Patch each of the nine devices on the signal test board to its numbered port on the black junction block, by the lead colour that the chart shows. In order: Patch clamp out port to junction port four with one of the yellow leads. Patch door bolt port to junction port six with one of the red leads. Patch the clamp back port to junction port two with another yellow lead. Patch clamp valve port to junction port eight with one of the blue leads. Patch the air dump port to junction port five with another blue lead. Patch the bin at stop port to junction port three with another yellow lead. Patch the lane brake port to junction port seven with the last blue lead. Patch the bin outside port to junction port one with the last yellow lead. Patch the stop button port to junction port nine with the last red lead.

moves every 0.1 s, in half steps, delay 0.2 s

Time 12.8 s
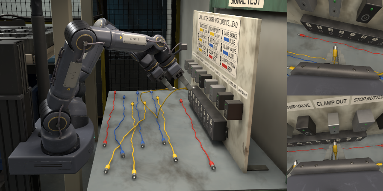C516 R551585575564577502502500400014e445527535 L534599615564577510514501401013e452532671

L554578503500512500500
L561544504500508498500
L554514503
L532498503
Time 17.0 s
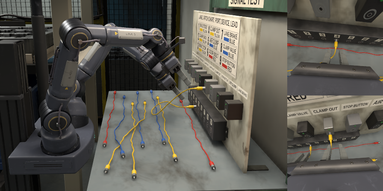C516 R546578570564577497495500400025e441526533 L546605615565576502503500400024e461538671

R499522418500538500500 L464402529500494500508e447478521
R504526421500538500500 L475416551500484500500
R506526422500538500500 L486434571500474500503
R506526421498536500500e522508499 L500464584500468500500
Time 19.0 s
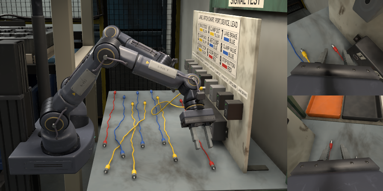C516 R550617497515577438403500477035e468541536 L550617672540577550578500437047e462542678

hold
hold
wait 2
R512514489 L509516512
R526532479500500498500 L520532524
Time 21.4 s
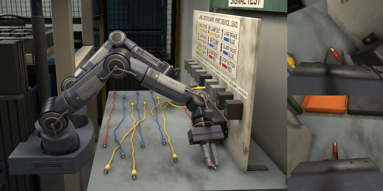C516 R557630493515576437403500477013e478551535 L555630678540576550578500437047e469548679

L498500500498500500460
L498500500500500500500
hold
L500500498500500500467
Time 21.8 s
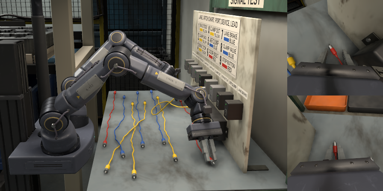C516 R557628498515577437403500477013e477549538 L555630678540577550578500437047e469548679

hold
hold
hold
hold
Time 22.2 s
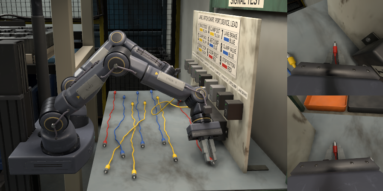C516 R557628498515577437403500477013e477549538 L554630678540577551578500438013e469548679

R480478501500498500500 L478482501500502500500
R459454500500496500500e458458487 L455460500500504500500
R444426499500492500500e436442482 L438434498500504498500
R440412500500490500500e424440481 L432418498500506500500
R447402500500488500500 L439406496500508500500
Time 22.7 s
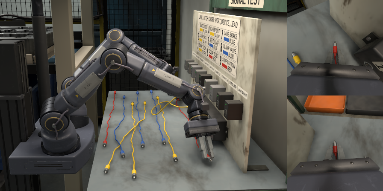C516 R553624498516577438403500476013e473545537 L550626678541577550577500436013e464544680

R458396504500486500500 L452398495500508500500
R467398518498482500500 L465404492500510500500
R472404538498476500500 L474412488500514502500e446478507
R478420565500468500500 L481426480500518500500
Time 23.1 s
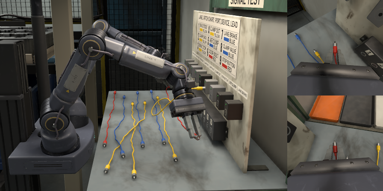C516 R542603498522577440406501467013e455532532 L538607677544576547574500432013e446533682

R484440586500464502500 L484440475500520500500
R489462599500462502500 L487456470500522500500
R493474607500462500500 L488464468500524500500
R493482609500462500500 L488472468500524500500
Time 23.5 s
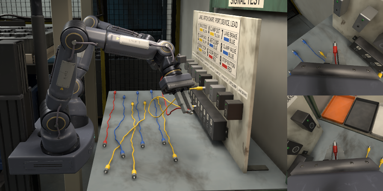C516 R537586511535576446415500447013e441526531 L533591673549576542565500424013e436529683

R493484609500462500500 L491476469500522500500
R493484609502462500500 L495478468498522500500
R494484611502462500500 L494480466498522500500
R494484611500460500500 L494484466500522500500
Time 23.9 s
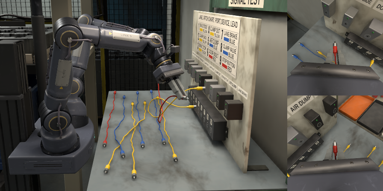C516 R536582535549576457434500425013e435524531 L531585666556576533550500414013e430527682

R494486611500460500500 L494486466500524500500
R494490611500462500500 L496486468500524498500
R495498606500462500500 L497486470500522498500
R499520599502462500500 L499490469500522500500
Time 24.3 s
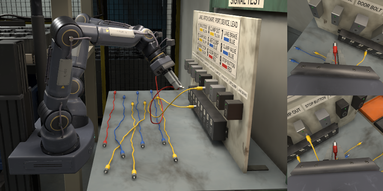C516 R535579559559576474459500409013e434524533 L530581659560577522535500406013e426526682

R503548583502464500500 L503492470500522500500
R508576560500470500500 L510498473500524500500
R510596535500478500500 L519506475500522500500
R515606513502484500500 L533518484500518500500
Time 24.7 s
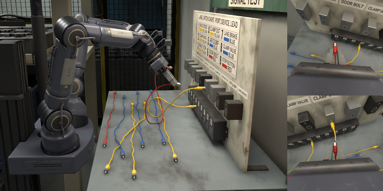C516 R535583580564576491486500401013e438524536 L531579653563577512519500402013e425526682

R519610504502488500500 L548528493500514500500
R533600500500490500500 L556526501500508500500
R545588500500492500500 L558516503500504498500
R555552499 L551506500
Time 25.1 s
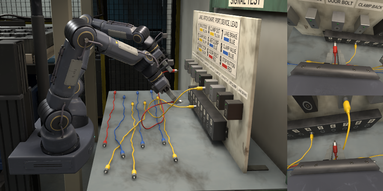C516 R539605585565576500499500400013e446526541 L538583649564577503505500400013e431528683

R555516499 L537500499e540518505
R533498500 L516496500
L504498501500500500500
hold
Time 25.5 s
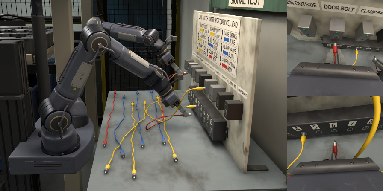C516 R550618585564576502503500400013e457532545 L549585649564577501503500400013e442532684

R498498499 L498498499
R503498497500498502500 L500498498500502500500
R520500499499500506500 L504496499501508504500
R535502500500500510500 L508496500500514508500
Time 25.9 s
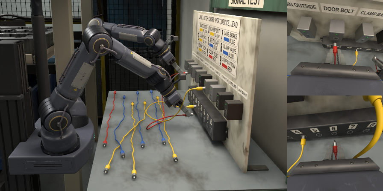C516 R551618585565576502502500400013e458532546 L550585650564577501503500400013e443533685

R535502500500500508500 L515498501499510506500
R528498497 L518498500
R520496499 L520498497
R520498499 L520498499
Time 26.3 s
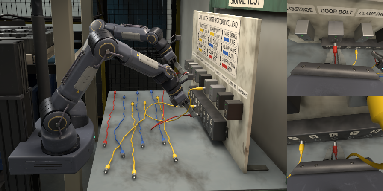C516 R558618585560580502503500400013e464536545 L552585650561579497496500400013e446534686

R522498499 L522498499
R525498500 L523498501
hold
R514498499
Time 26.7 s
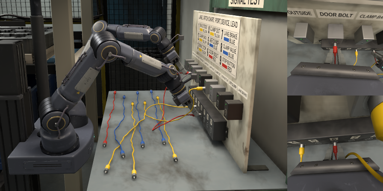C516 R560618585559581502503500400013e467538545 L555585650560580497496500400013e449536685

R506498499 L506498499
R496498499e494496493 L498498499
R494498499 L496498499
hold
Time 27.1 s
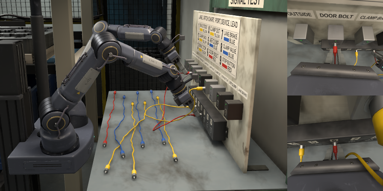C516 R561618585559581502503500400013e467538545 L555585650560580497496500400013e450536685

hold
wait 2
R496498499500500500512 L498498499500500500511
hold
hold
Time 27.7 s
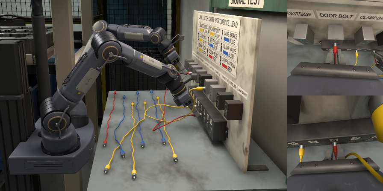C516 R561618585560580502503500400013e466538544 L555585650561579497496500400013e448536685

hold
L498498499
hold
R485492499 L487490499500500498500
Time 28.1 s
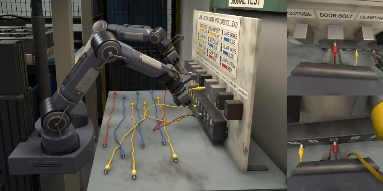C516 R560618585560580502503500400025e466537544 L555585650561579497496500400024e448536685

R463482499501500496500 L469476499499496496500
R441458496501500494500 L449464502501490496500
R432434492501500494500 L437458505501482496500
R437416486499500496503 L441464512501474496504
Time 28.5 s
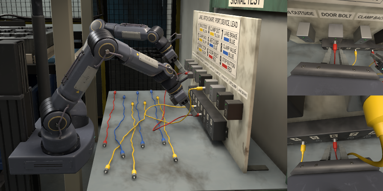C516 R555616585562579502503501400025e463535544 L551582650562578498498499400024e445534685

R447406484500500498500 L454476521500470498500
R454402480500502500504 L467486524500468500505
R457398473500504500500 L474490527500466500500
R460408462500512500500 L477494526500466500500
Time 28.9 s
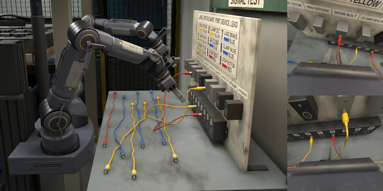C516 R543597582564577502502500400028e448527537 L540576653563577510517499401024e434529683

R464424445500526500500 L480496527500466500500
R473448437500534500500 L482498527502466500500
R477470431498538500500 L482498527502466500500
R484488434498538500500 L482500527500466500500
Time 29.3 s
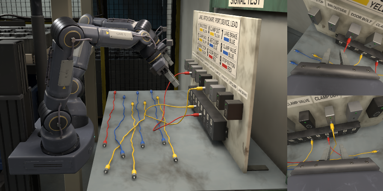C516 R535579573564576494489501401029e435524531 L536575659559577526541499409029e432527681

R487500437500538500500 L484500527500466500500
R489506439500538500500 L484498528500468500500
R491508438500540500500 L482498527500466500500
R491510438500540500500 L482498527500466500500
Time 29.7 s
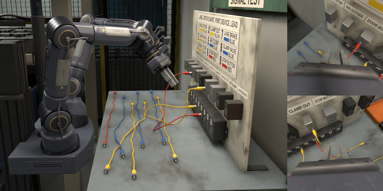C516 R532578559560577476462501407029e432524530 L532575665550576540563500422029e434527680

R491510438500538500500 L482500527500466502500
R491510438498538500500 L482500527500466500500
R489510439498538500500 L482502527500466500500
R489510439500538500500 L484506527500468500500e523508501
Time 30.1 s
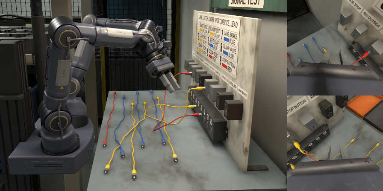C516 R530580546550577460437501422029e433524531 L529575671538577551580500440029e437528678

R491512438500538500500 L484512527500468500500
R492514440500538500500 L484522528502466500500
R490518443500538500500 L484530527502466501500
R490526443500538500500 L485546524500468502500
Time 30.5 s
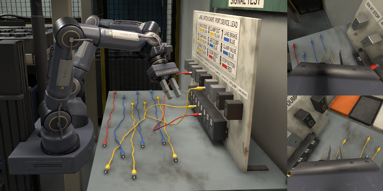C516 R529583533537577448418500443029e436524532 L525577677525577559592499462029e441529678

R493532444498538500500 L487566524500468500500
R494546448498536500500 L491582521500472500500
R493566454500536500500 L495588515500478500500
R494586465500534500500 L496592511500482500500
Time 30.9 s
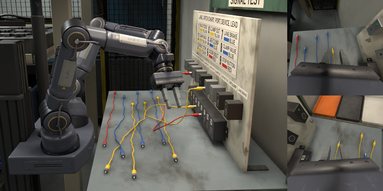C516 R527589520520577439405500469029e442526533 L523589682509576564599500486029e446531678

R496598476500526500500 L496594509500486500500
R496596484500522500500 L496588507500488500500e539528507
R498576490500516498500 L497568505500490498500
R497550495500510498500 L499542502498494499500
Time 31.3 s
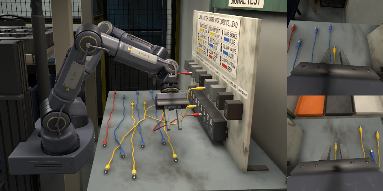C516 R527608513505577436400499491029e452530536 L522609685501576565600501498029e454536677

R498520499 L498516500
L498502500500500500500
hold
hold
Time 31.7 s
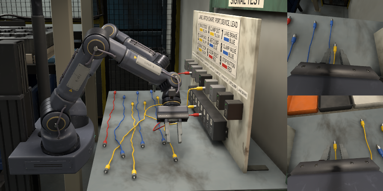C516 R527617512502576435400500498029e459533538 L522617685499577564600500502029e459539678

hold
R499516488e510510491 L500514516500498500496
R501534477500502500500e520516489 L502532533
R502544475500504502500 L501544537
R500542484 L500542527498500500500
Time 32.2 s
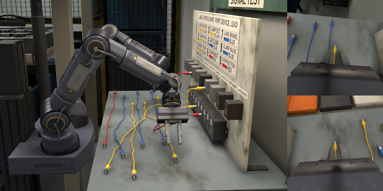C516 R527620510502576436400500498029e459534537 L523619688498576565600500503029e459540679

R498538490 L498540517
R497530497 L498532507
R498516500 L498518500
hold
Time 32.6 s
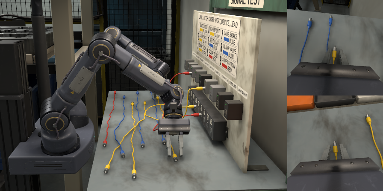C516 R527629507500577436400499499029e464537536 L523629693498577564600501503025e462543681

hold
R498500500502500500470 L498500500500500498474
hold
R498500500500500500500
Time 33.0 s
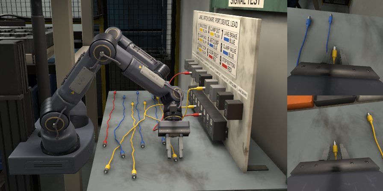C516 R527630507500577436400500499029e465538536 L523630693498577564600500503025e463543681

L500500500500500500500
hold
hold
hold
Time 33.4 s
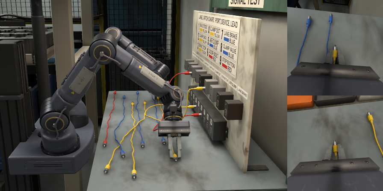C516 R528630507501577436400500499014e465538536 L523630693498577564600500503013e463543681

hold
R498472499500498500500 L500470500500502500500
R498440500500494500500 L500438498500506500500
R496408501500490500500 L497408497500510500500
R496392501500486500500 L498392499500514500500
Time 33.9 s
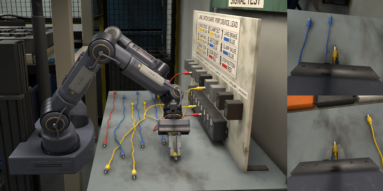C516 R528626507501577436400500498014e464537536 L523626693498577564600500502013e462543681

R499384502500486500500 L498384499500514500500
R499386502500486500500 L500386498500514500500e455476502
R500388508500484500500 L500386492502518500500e457478502
R500396518500482500500 L501394485501522498500
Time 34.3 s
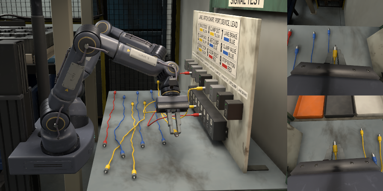C516 R527604508508577437401500488014e452530534 L523604692505577564600500492013e451535680

R501410537500478498500 L504412474499528496500
R499426556499472496500 L505432468499534496500
R499450572499470496500 L505452462499536494500
R502468584501468496500 L506466457499536494500
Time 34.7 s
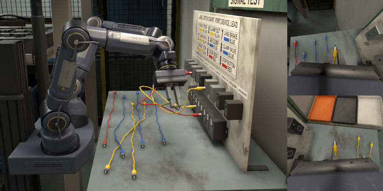C516 R528583514518577439404501473014e442526532 L524583688518577561597498474013e442530680

R503484592503466495500 L508480455499536494500
R501494592503468495500 L508488455497534495500
R500498597503466495500 L507492453497536495500
R500498597503466495500 L508496455497536495500
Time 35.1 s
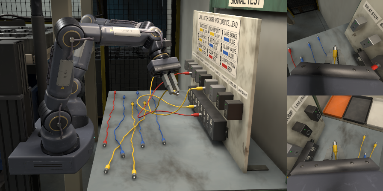C516 R528577532535577446413504450014e437525532 L526577679536576553586494449013e434528680

R500498595505468497500 L507496453495536495500
R500498593505468497500 L507496453495536497500
R502498594505466497500 L507496453495536497500
R500498597505466497500 L507498453495536495500
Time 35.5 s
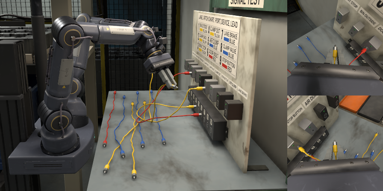C516 R528577553549577458428508431014e435524534 L528576669552576539569490429013e428526681

R500498595505468497500 L507500453495536495500
R500498593505468497500 L508506455495536497500
R502498594505466497500 L508512455493536498500
R502498594505466497500 L510524455493536498500
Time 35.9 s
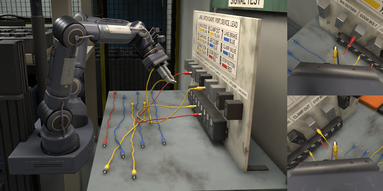C516 R529576574559576474447512416014e436524536 L530576659562576521547486413013e424526681

R502500596505466497500 L512542454493536498500
R505502598505466497500 L515564457491534498500
R509506597506468499500 L515580468491528498500
R515510595508468498500e540512521 L513594476494522499500
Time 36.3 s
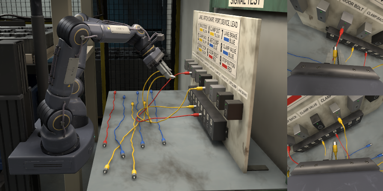C516 R530576594565576493470516406014e439524540 L533583649566575500522481404013e424526682

R526520592510468498500 L514602482496516499500e553520516
R538528581510472500500 L520600487496512499500
R554530569508478500500 L535594490496510499500
R564526555506484499500 L548578493496508501500
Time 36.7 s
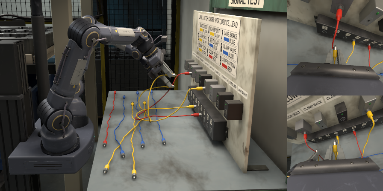C516 R534580615565575512493522403014e447526545 L536604644565574487508477403013e432529684

R562516528504490499500 L552544496498504500500
R551504508 L549514501
R530498497502500500500 L531498499
L510496500
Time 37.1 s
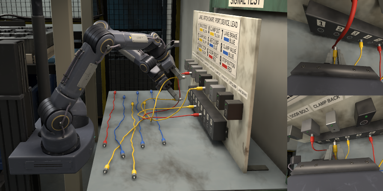C516 R547585625563575521503525403014e459532552 L547618643564574482503474403013e447535686

hold
hold
hold
R518500498 L518500500500504500500
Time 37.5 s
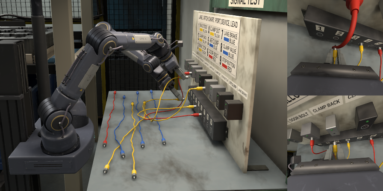C516 R550585625563574522503526403014e461534553 L549618643565574482503474403013e450537686

R534500498 L537502499500506500500
R537502499 L539504499
R527500500 L529500499500502500500
R520496499 L520496497
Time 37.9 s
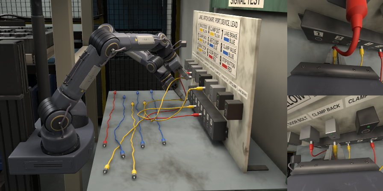C516 R555585625563575522503525403014e464536554 L555618643564574481501474403013e454540687

R520498499 L520498499
R522498499 L522498499500500498500
R524498498 L522498499
L520498499
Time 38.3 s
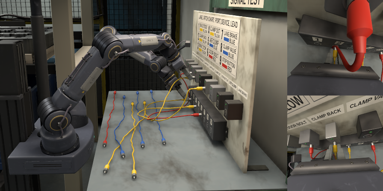C516 R558585625562575521503525403014e467538556 L558618643563575480500474403013e457543688

R514498499 L512496499
R504498499 L504498499
R495498497 L496498499
R493498498 L494498499
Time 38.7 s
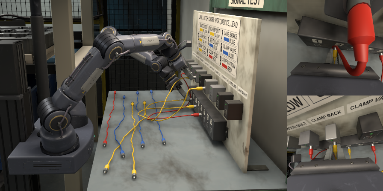C516 R559585625562576521503525403014e468539557 L559618643563575480500474403013e458544688

hold
hold
R495498497500500500511 L496498499500500500512
hold
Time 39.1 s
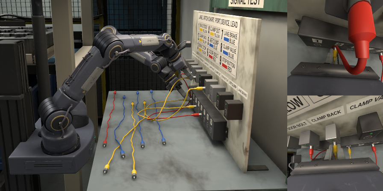C516 R559585625563574522503526403014e467538556 L559618643564574480500474403013e457543688

hold
hold
hold
hold
R496496499 L495496497
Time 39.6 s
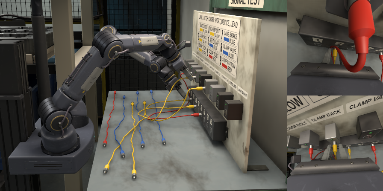C516 R558585625563574522503526403025e466538556 L558618643564574480500474403025e457542688

R479486497 L475486498500498502500
R455472492500502498500 L452472497
R434460481500506498500 L437446503502496500500
R425458469498512499504 L435426511504496499503
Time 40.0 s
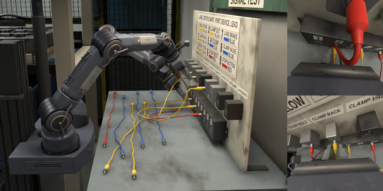C516 R556584625563574522503526403025e465537555 L555617643564574480501474403025e455541688

R433468452496522501500 L440412516504498501500e422468508
R449480440496530501505 L451410520504498501504
R464488435494534501500 L459406526506498501500
R470492435494534501500 L458408533506494501500
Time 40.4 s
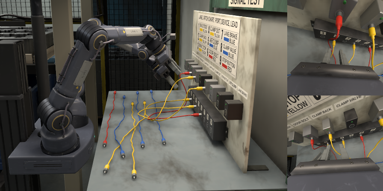C516 R542576617566574513491524403030e453529550 L542600646565574484503476403026e439533688

R474496436494534501500 L458418547507484502500
R476498434494534501500e488496493 L457434560509474502500
R479498437495534503500 L464462566506468501500
R478500435495534503500 L471484569506464501500
